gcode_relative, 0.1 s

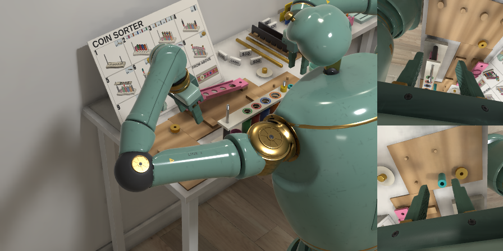R 429 -236 108, 0 -1 -100, -100 0 0, 38. L 373 250 210, 1 -34 -94, 100 0 0, 55. Base. Camera -605 1068 1241, 59 -49 -64, -64 -77 0

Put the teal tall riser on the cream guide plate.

T1 G91 G1 X0.0 Y5.2 Z-9.4
